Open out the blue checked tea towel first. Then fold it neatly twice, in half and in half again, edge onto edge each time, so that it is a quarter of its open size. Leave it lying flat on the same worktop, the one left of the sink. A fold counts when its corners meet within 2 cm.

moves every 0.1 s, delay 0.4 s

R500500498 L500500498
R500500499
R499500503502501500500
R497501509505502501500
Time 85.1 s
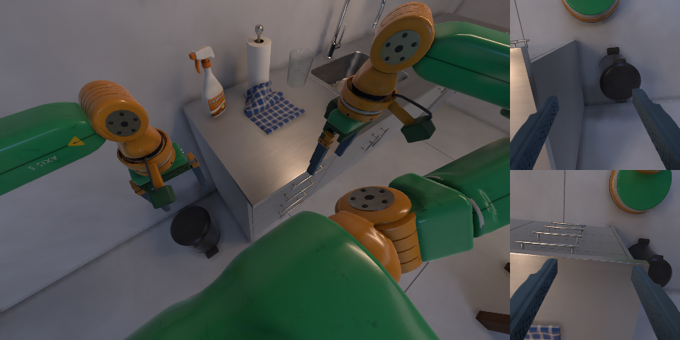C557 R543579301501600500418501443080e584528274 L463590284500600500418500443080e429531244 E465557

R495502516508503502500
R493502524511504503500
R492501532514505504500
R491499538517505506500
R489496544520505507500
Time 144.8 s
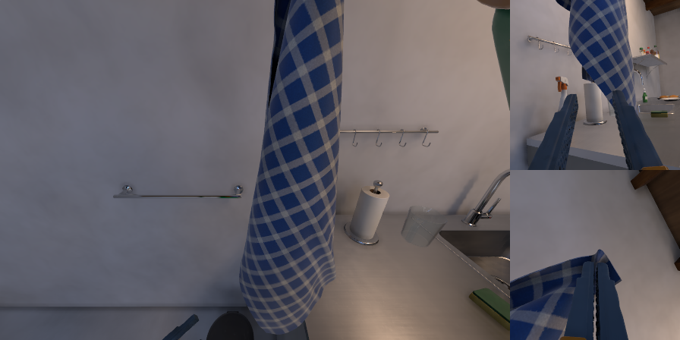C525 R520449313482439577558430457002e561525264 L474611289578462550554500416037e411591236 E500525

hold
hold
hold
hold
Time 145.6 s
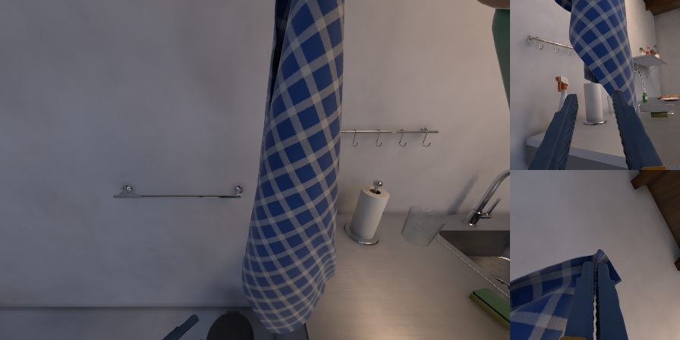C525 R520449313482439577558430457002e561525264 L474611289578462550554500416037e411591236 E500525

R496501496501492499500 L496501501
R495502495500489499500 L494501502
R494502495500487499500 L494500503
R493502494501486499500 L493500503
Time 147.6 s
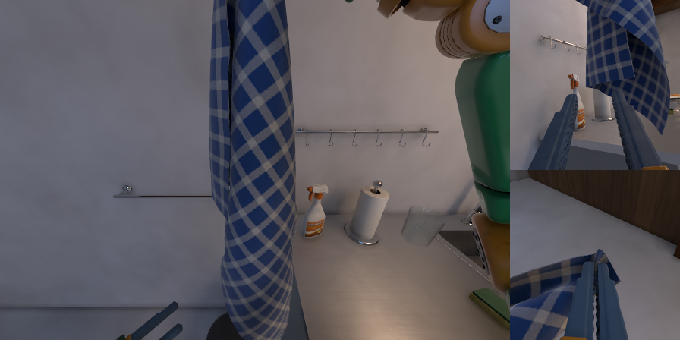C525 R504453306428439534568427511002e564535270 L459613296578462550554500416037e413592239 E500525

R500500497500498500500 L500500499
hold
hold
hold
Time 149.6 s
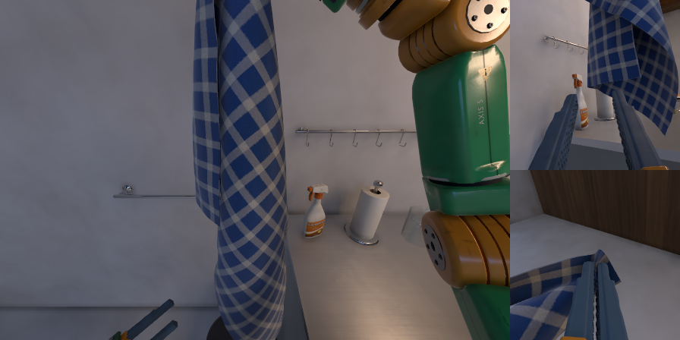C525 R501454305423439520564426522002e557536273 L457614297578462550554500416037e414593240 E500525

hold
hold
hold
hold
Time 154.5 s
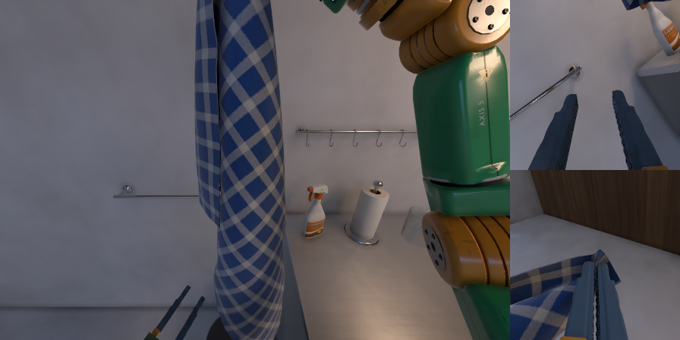C525 R501454305423439519564426522002e557536273 L462625312541482589583548472037e415596238 E500525

L504493474503509492500
L502496485502505496500
L501498495501502499500
hold
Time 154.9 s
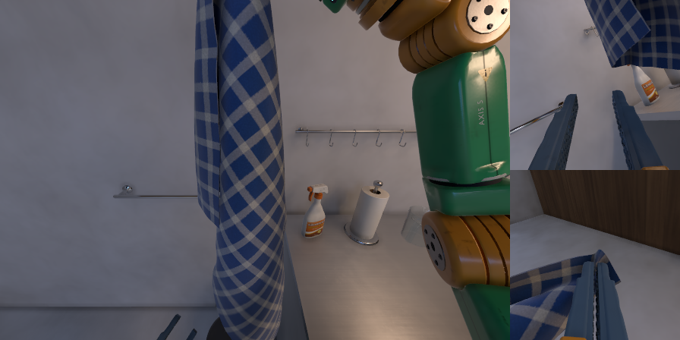C525 R501454305423439519564426522002e556536273 L464620295551464578585536461037e414596232 E500525

hold
hold
hold
L501500498
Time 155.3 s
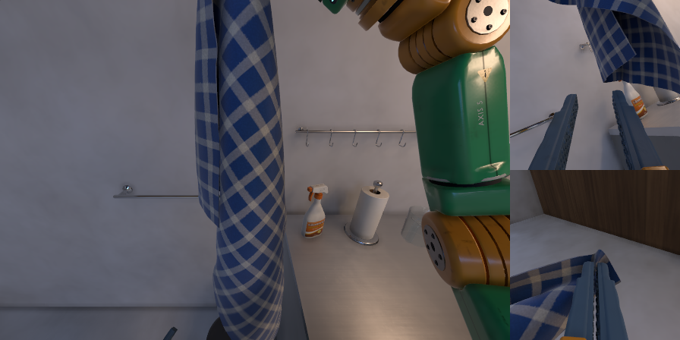C525 R501454305423439520564426522002e557536273 L465618288555458572583531454037e414597231 E500525

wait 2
L508499497501499498500
L518497494501496496500
L527496491502494494500
L532496489502493493500
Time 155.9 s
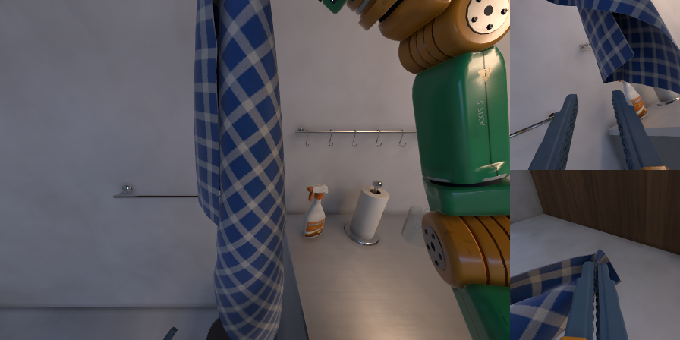C525 R501454305423439520564426522002e557536273 L465618288555458572583531454037e414597231 E500525

L532496490503494494500
L529495494503494496500
L525494499503494498500
L522493504502495498500
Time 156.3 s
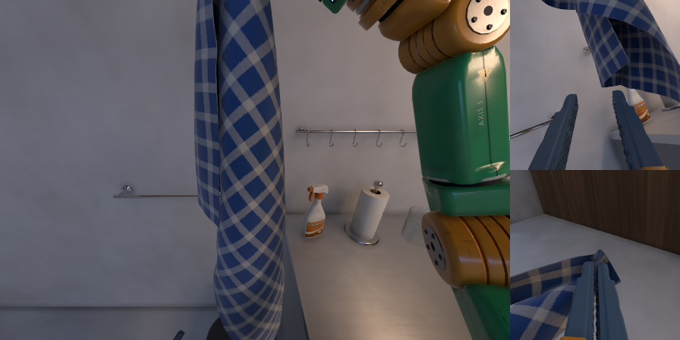C525 R501454305423439520564426522002e557536273 L471617286549454574587527459037e418601230 E500525

L520492508502496499500
L518492510502496500500
L516493511502497500500
L513494510502497500500
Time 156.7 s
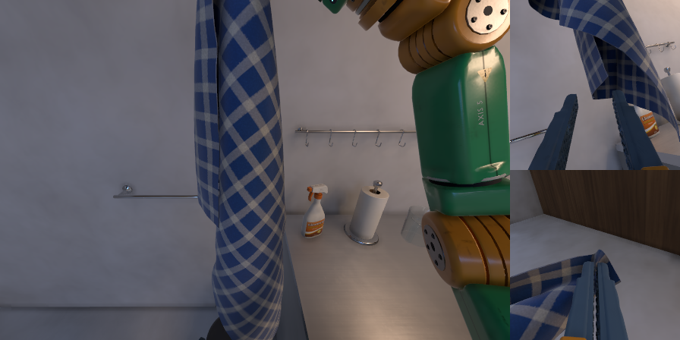C525 R501454305423439520564426522002e556536273 L482615284537448577593522470037e427609228 E500525

L508496506
L504498502
L501499499
hold
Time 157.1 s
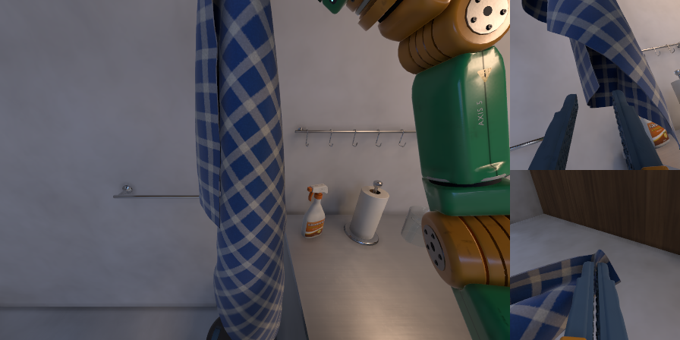C525 R501454305423439520564427522002e556536273 L490612289532445577595521476037e433613230 E500525

hold
hold
L501496505
L501492510500500500497
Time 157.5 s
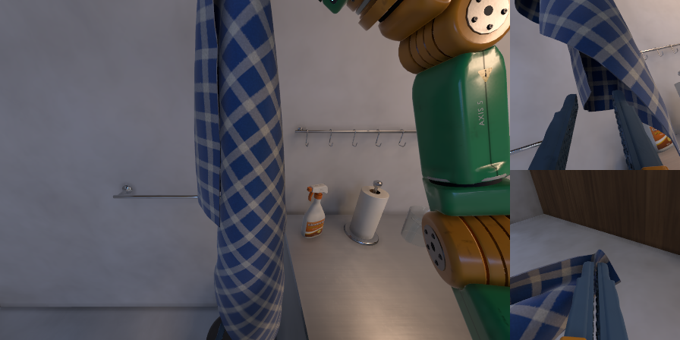C525 R501454305423439520564426522002e556536273 L492610290530444577595522478037e435613230 E500525

L501489514
L501488515
R500500498 L502488514
L501491511
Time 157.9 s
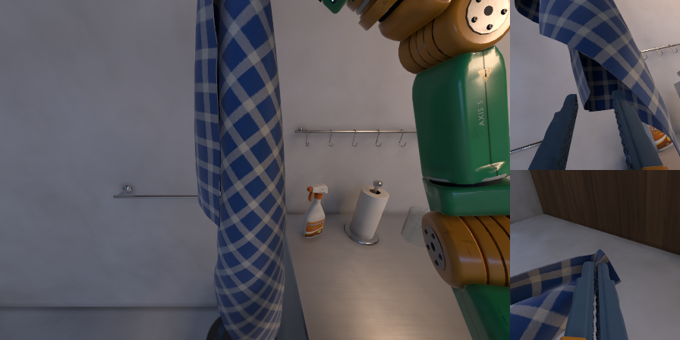C525 R501454305423439520564426522002e556536273 L492610291531444577595522478037e435613231 E500525

L501495506
L500498501500500500497
L500499499500500500497
hold
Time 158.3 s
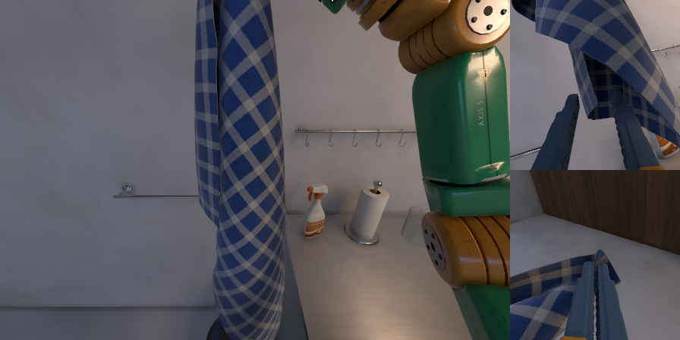C525 R501454305423439520564426522002e556536273 L493605298531444577595522478034e434612234 E500525

hold
hold
L500500499500500500493
hold
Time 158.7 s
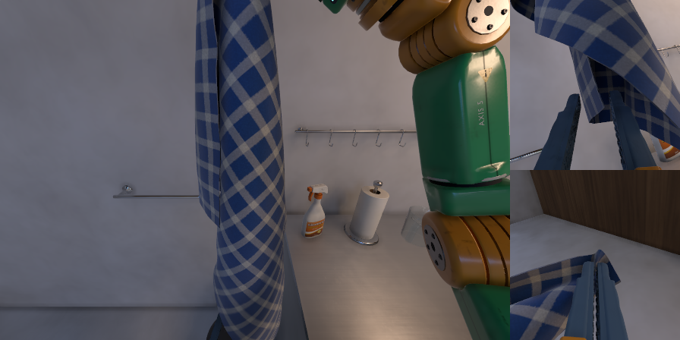C525 R501454305423439520564426522002e556536273 L493604299531444577595522478031e434612234 E500525

L500500498500500500493
hold
L500500499500500500493
L500500499
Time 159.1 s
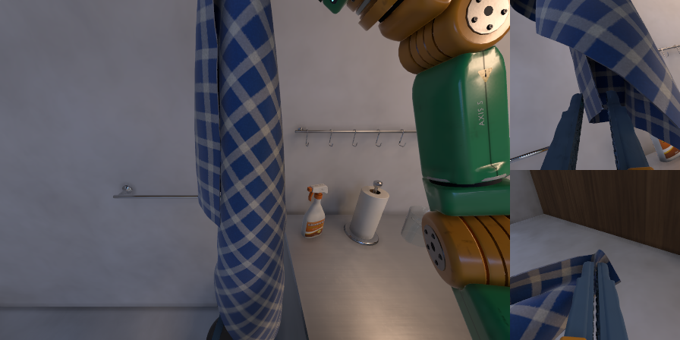C525 R501454305423439520564426522002e556536273 L493604300531444577595522478024e434612235 E500525

L500500499501500500497
hold
L500499499500500500497
hold
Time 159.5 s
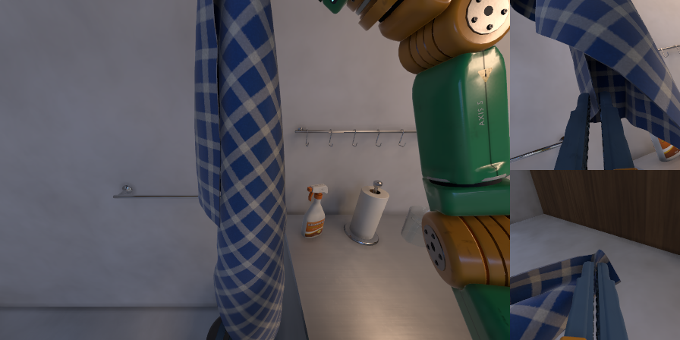C525 R501454305423439520564426522002e556536273 L493604300531445577595522478010e434612235 E500525

hold
hold
hold
L500500499500500500504
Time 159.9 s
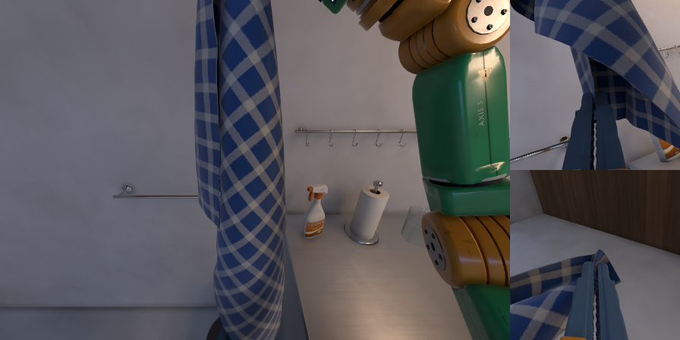C525 R501454305423439520564426522002e556536273 L493604300531444577595522478002e434612235 E500525

hold
hold
hold
hold
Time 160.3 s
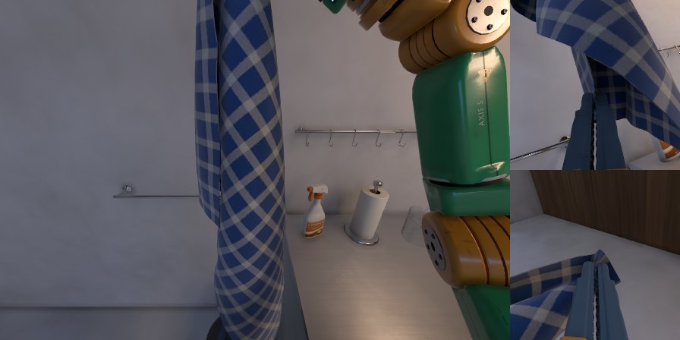C525 R501454305423439520564426522002e556536273 L493604300531444577595522478002e434612235 E500525

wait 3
R510501499495502500500 L484492503496502500500
R521502501489503500500 L466482508492504501500
R529503502485504501500 L455474511490505502500
R532504502483505501500 L453470513490504501500
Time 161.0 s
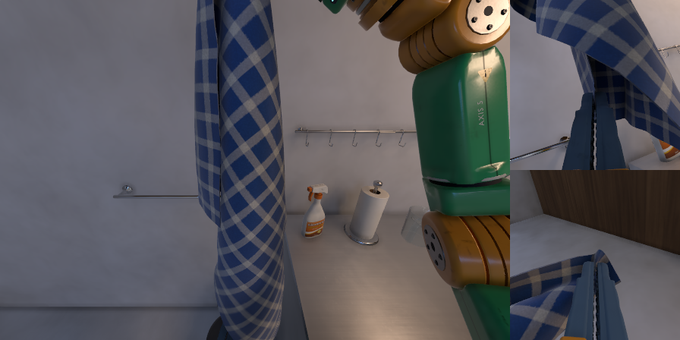C525 R501454305423439520564426522002e556536273 L493604300531444577595522478002e434612235 E500525

R535504502483507502500 L461467515490503501500
R537505503483508503500 L473465516491502501500
R540508504483508504500 L486460517491501500500
R542510505483509505500 L496455519491500500500
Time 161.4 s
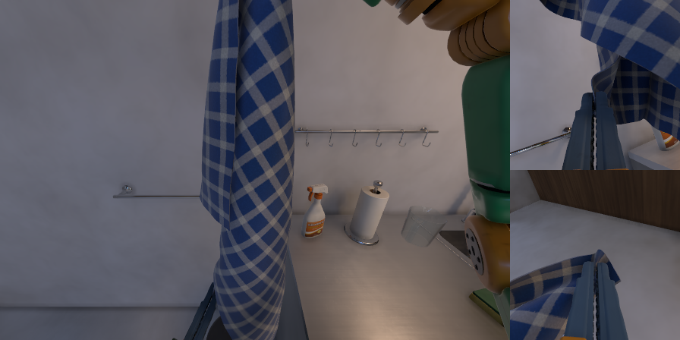C525 R510455306425442533566432530002e565536271 L479596303537456581593521469002e419602233 E500525

R543513505483510506500 L500449521492499500500
R544516505483511506500 L500445522492499500500
R543518504484511507500 L500445521492499499500
R540518504485510507500 L500446518493499499500
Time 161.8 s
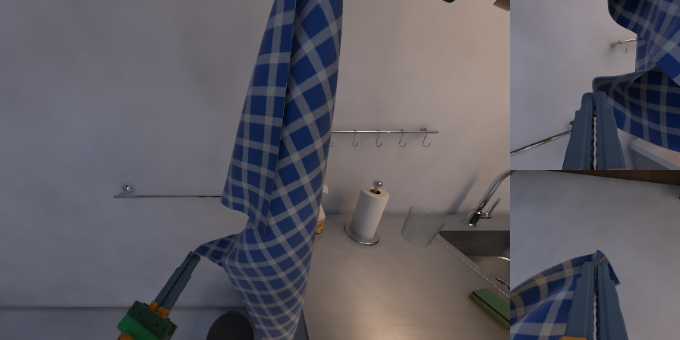C525 R526458308433449554573444538002e578535263 L469581311541469586591517463002e406583232 E500525

R541520504486511508500 L500447518494498499500
R545522505486513509500 L500447520494498499500
R548524504487514510500 L501450520494499499500
R549525503487514511500 L501456518495500499500
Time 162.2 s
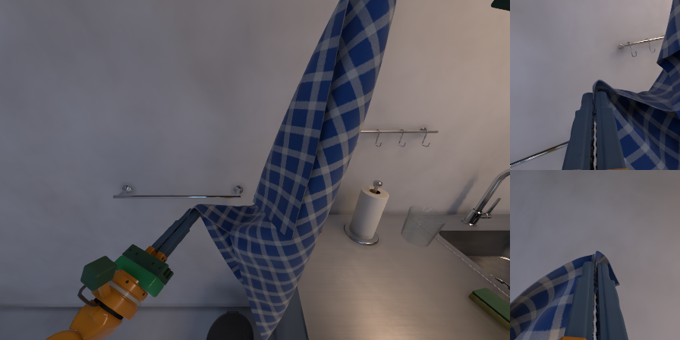C525 R544465310448458574584461537002e587537254 L469559320540480590592512462002e404572236 E500525

R549524502489515511500 L501467515496500499500
R548524500491515510500 L501478512497500499500
R547525499492515510500 L504486510498500499500
R548526498493515511500 L508490510498500499500
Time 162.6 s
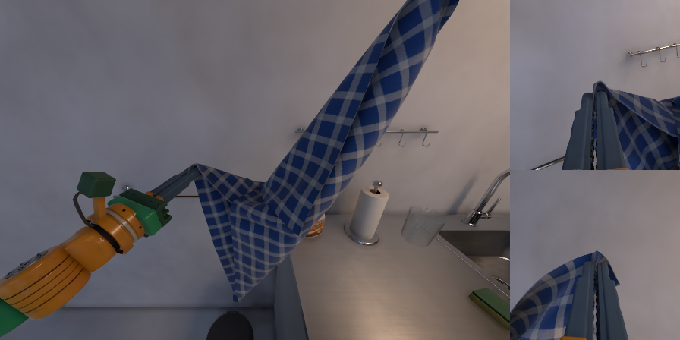C525 R563475313467468589594480527002e593541247 L469539329538489592592508462002e406567247 E500525

R551528498494515511500 L514493510498500499500e513490517
R554530497494516511500 L519494510498501500500e515491518
R555531496495517511500 L525494509498501500500
R555533496496517510500 L529495508498501499500
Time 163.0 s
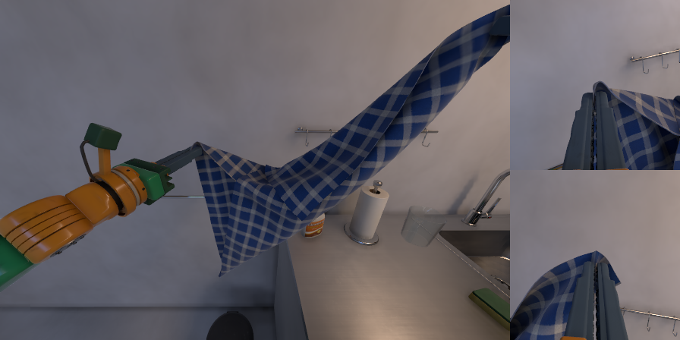C525 R581484313488475596599495511002e598546241 L470531334538493592592505462002e410562255 E500525

R554533496497516510500 L531496507499502499500
R553533495498516511500 L533496507499502500500
R552533494498516510500 L535496506499502500500
R551532494499516510500 L535496505499502499500
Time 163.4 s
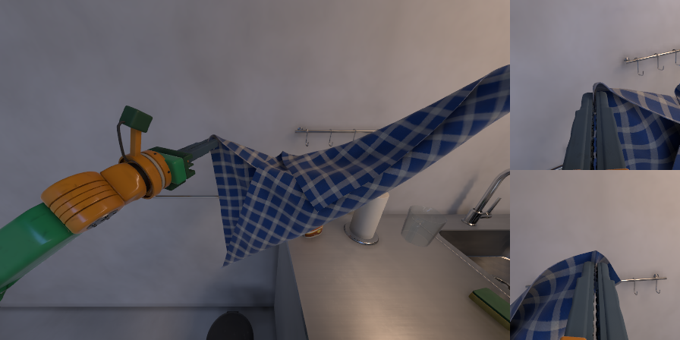C525 R606498312516484597598513486002e601553235 L479528340539497592592503461002e417558263 E500525

R549531494499515509500 L535497505499503499500
R546529494500515509500 L533497505
R542527494500514508500 L531497504500502500500
R539525495501513507500 L529497504500502500500
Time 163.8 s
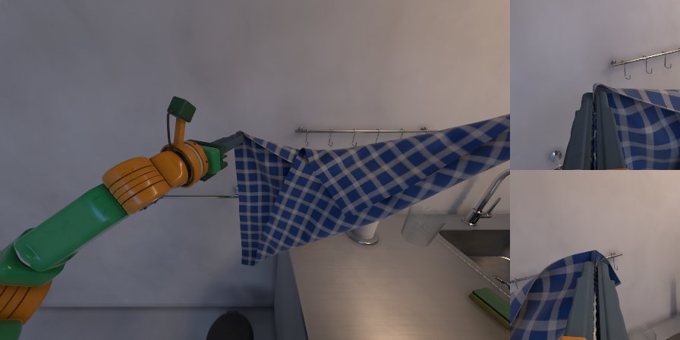C525 R629513310539490592590525464002e602560228 L494526343542499591591502458002e427555271 E500525

R535523496501511507500 L525497503499502499500
R530520496501510506500 L520497503
R520513496501508504500 L512498501
L504499499
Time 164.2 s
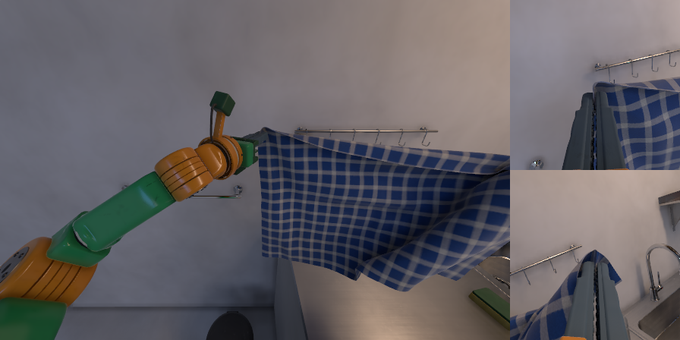C525 R648525308557496582577536447002e602562224 L508525346545500590590501455002e439552276 E500525

R499500498500501501500
L497499498
hold
hold
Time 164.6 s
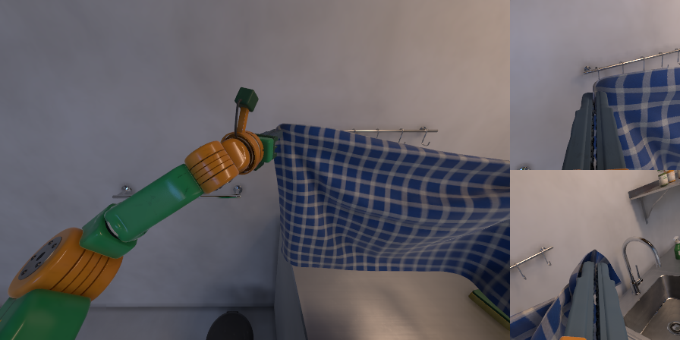C525 R659533307567499574568541440002e602562224 L515525348546501589589501454002e446550278 E500525

hold
hold
R497499500 L497500499
R497499500 L496499499
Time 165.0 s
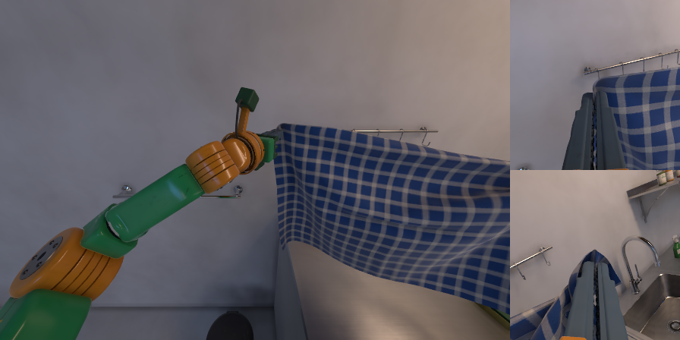C525 R659533307567500574567542439002e602562225 L516525348546501589589500454002e447550278 E500525

hold
hold
hold
hold
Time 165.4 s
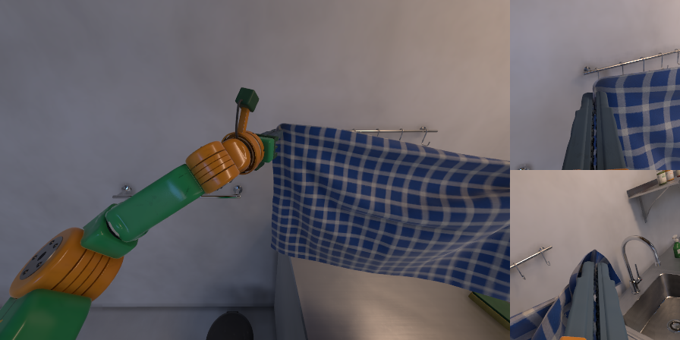C525 R659533307567500574567542439002e602562225 L516525348546501589589500454002e447550278 E500525

E493503
L498500498 E471513
E439527
E411539
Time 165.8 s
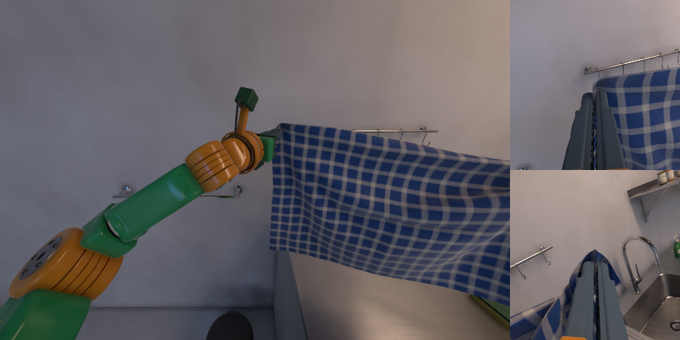C525 R659533307567500574567542439002e602562225 L516525348546501589589500454002e447550278 E500525

E399544
E409540
E438527
R499499498
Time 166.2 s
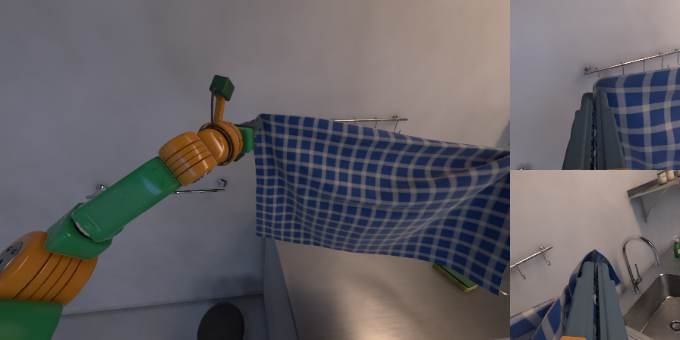C529 R646531329556500583575542449002e600560239 L498523349533501594594500467002e439548269 E492529

hold
hold
hold
hold
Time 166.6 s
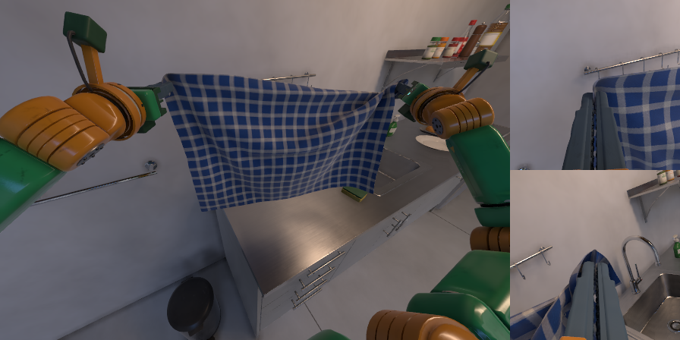C537 R599527373524500597588542478002e588556273 L454519340498501600600500502002e427544245 E471537

hold
hold
hold
hold
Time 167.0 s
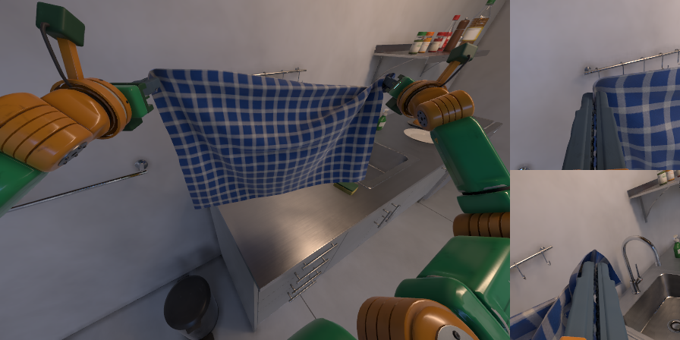C538 R595526375521500598589542481002e587556275 L451518339495501600600500505002e426544244 E470538

hold
hold
hold
hold
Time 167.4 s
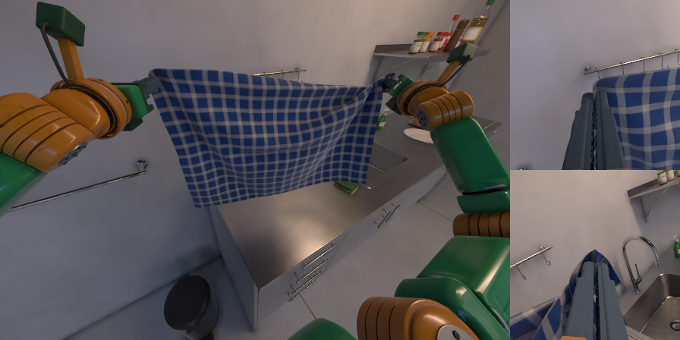C538 R595527375521500598589542481002e587556275 L451518339495501600600500505002e426544244 E470538

hold
hold
hold
hold
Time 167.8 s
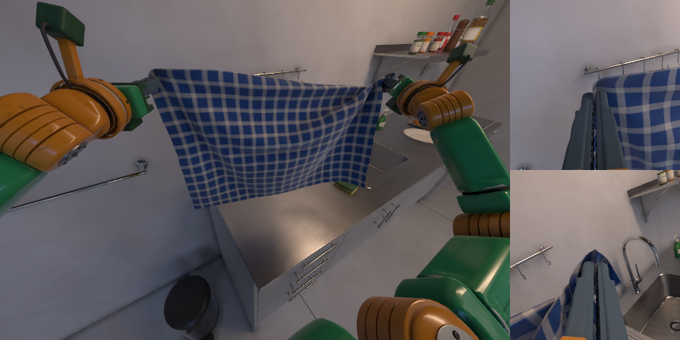C538 R595527375521500598589542481002e587556275 L451518339495501600600500505002e426544244 E470538

hold
hold
hold
hold
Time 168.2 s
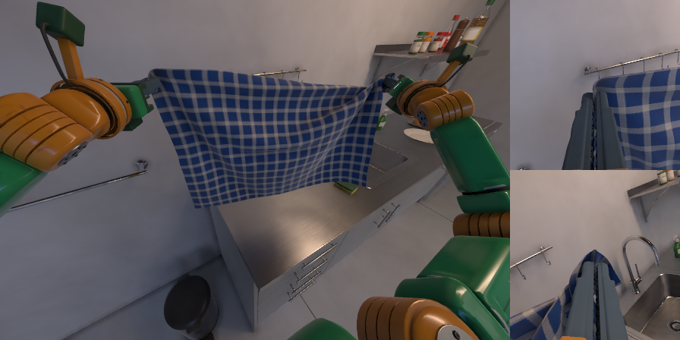C538 R595527375521500598589542481002e587556275 L451518339495501600600500505002e426544244 E470538

R495506505499501500500 L495503504500500500500
R491512513498502499500 L491507511500499500500
R487517521497503499500 L487509518
R485519524496503499500 L484510521500498500500
R484520526495503499500 L483510522500498500500
R484521526495503499500 L483511522500497500500
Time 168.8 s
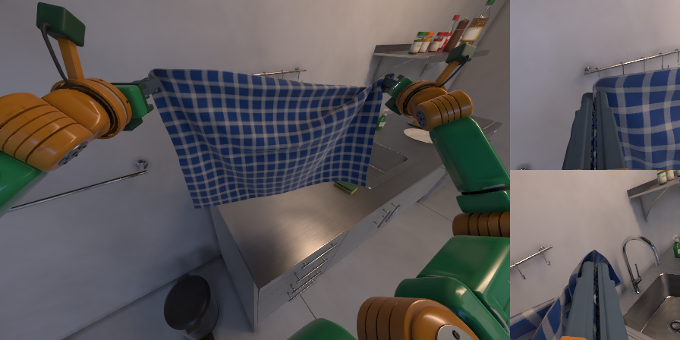C538 R595527376522500598589542480002e586555276 L450519340495501600600501505002e426544244 E470538

R484522525496503499500 L483511521500497500500
R485523523496503499500 L484512520500497500500
R486524521496502499500 L485513518
R488525518496502500500 L487514515500498499500
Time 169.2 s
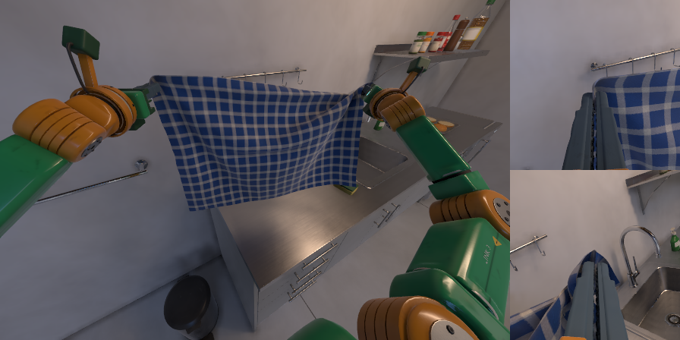C538 R589535387526505597589539475002e582553283 L445523349494502600600501506002e430545246 E470538

R491525513497502500500 L489515510499498500500
R495525507497501500500 L492517504499498500500
R498525500498500501500 L495519498499498500500
R500525495499500502500 L499522493498499499500
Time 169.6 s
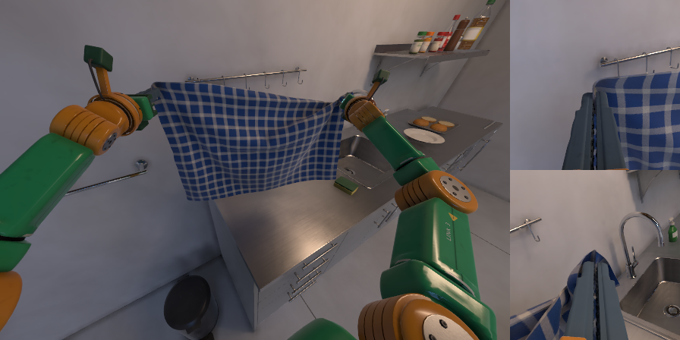C538 R583545398529510595588536469002e573553292 L439528359491502600600500509002e437545251 E470538

R501524492500500502500 L500523491
R501521492500499502500 L500524490497500500500
R499518493500499502500e504498497 L501521490497500500500
R500514493499499502500e501477497 L501517490497500499500
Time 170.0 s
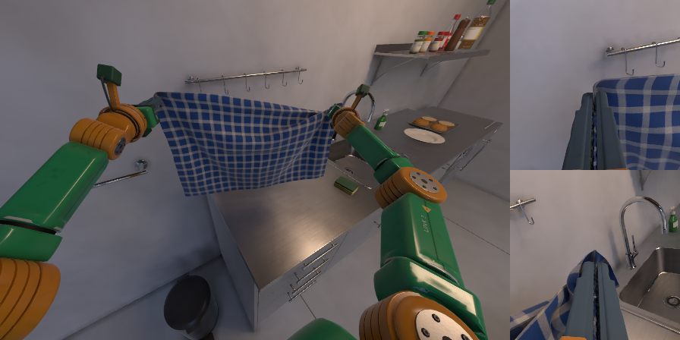C538 R580555402530513595588535468002e568555295 L435536363489504599599500511002e442547253 E470538

R505510492498501502500e499475498 L500513491497500499500
R509508490497502502500e500481497 L500511491497500500500
R508510490497502502500e500492499 L502511491498500500500
R503511492498501502500 L502511491498500500500
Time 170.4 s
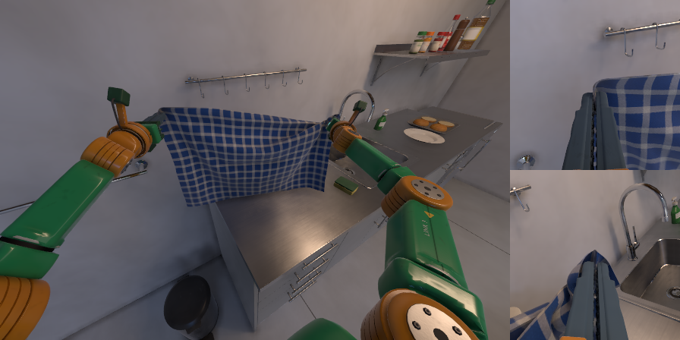C538 R580564401528513595587538469002e571557293 L436545361489507599599500511002e436553251 E470538

R504516487497501503500 L502516486495501499500
R506525478493502505500 L504526476491503499500
R509530469489503507500e520512483 L508533466488505499500
R510531464487503508500e519514481 L510537459486506499500
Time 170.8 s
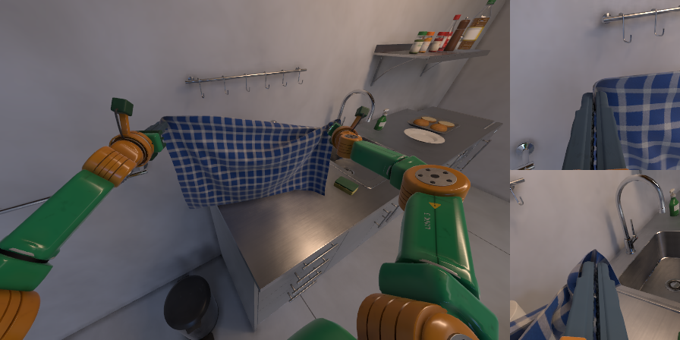C538 R581569399527517595586540468002e572550292 L437550359489511599599500511002e433556250 E470538

R511530463486503508500 L510537457485506499500
R510531464485503509500 L511538458484507499500
R510532467486503509500 L511538461484507500500
R509532470487504509500 L510538463484506500500
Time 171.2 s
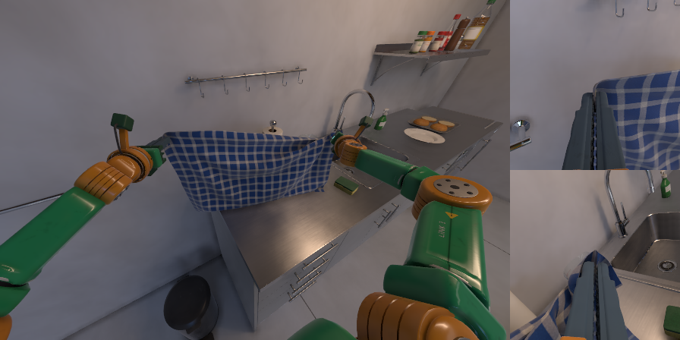C538 R583578391528526592582544463002e578554286 L439560350493521597600500507002e425559244 E470538

R508532470488505509500 L509538464484506500500
R508532470489505509500 L509538463484507501500
R509531470489506508500 L509538462484508502500
R509530470489506508500 L509538462484508502500
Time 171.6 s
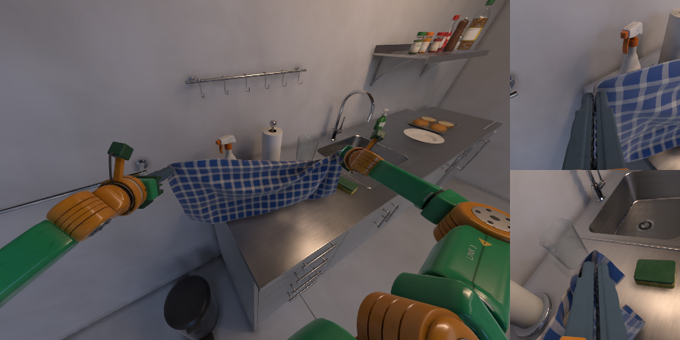C538 R587591378527547584574546451002e585559279 L443575335502541591600500498002e417562236 E470538

R508530470490506509500 L509537464484507502500
R508529471490506509500 L510537464484508502500
R508528472491507508500 L510536464484509503500
R508527472491507508500 L509536465485509503500
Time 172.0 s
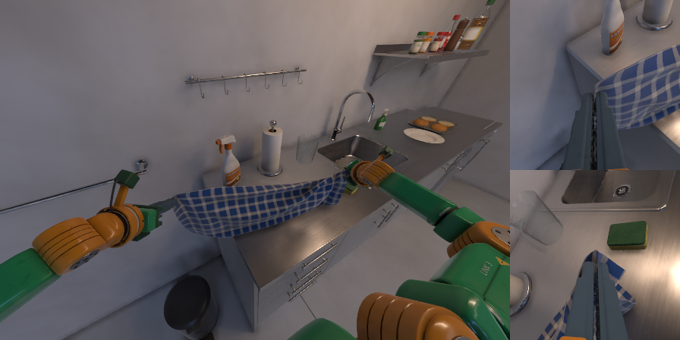C538 R591604366525562574564547439002e588563273 L447590320509559580599501489002e413563230 E470538

R507527472492507508500 L509537465485510504500
R508527472492507508500 L509538464486511504500
R508527471492507507500 L509537464486512505500
R508526471492507507500 L509537464486512505500
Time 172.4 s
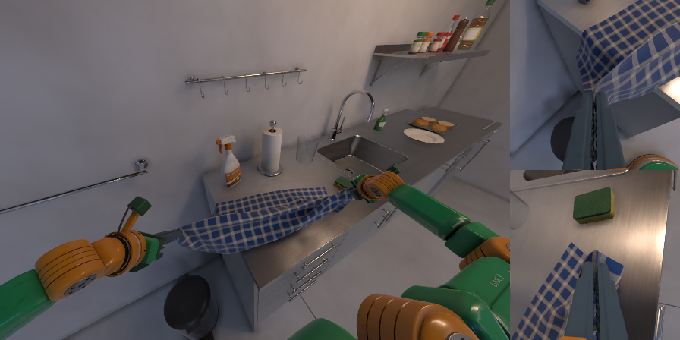C538 R594616355523574563553545428002e590565268 L451606306514575564597500478002e411564226 E470538

R507525472492507507500 L509535466487512506500
R507524474493507506500 L508533468488512506500
R506521477494507505500 L507530471490511505500
R505518479494506505500e499506497 L506526475492509504500
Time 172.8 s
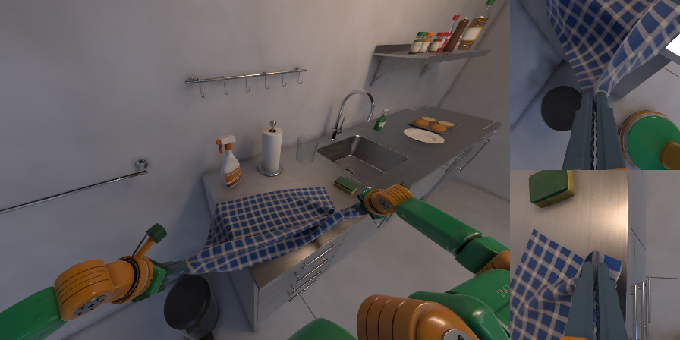C538 R597628344520583552540542419002e591566263 L455621292518587546593500463002e411567225 E470538

R503512485496504503500e499506498 L503518482494506504500
R501505492e500502500 L501508490497503502500
R500501497499501500500
hold
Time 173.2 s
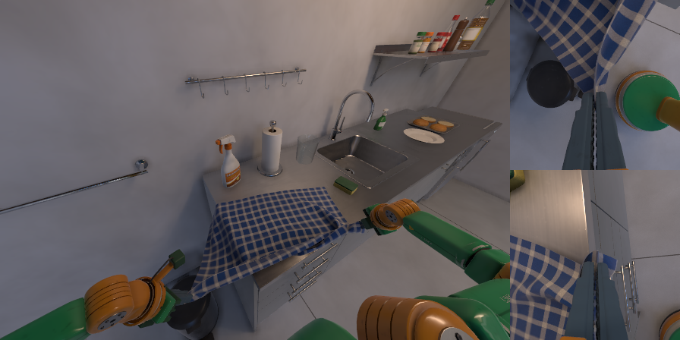C538 R600638333517589542528537411002e591567260 L459636280516595527586500448002e413571227 E470538

R500499499500500500500
hold
hold
hold
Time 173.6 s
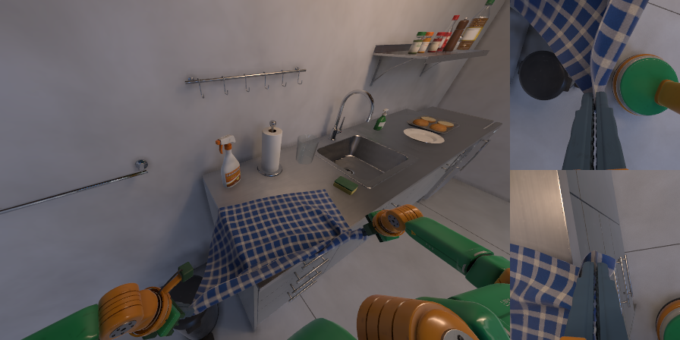C538 R601642330515591538524534409002e591569260 L460640275515597522582500443002e414573228 E470538

hold
hold
hold
hold
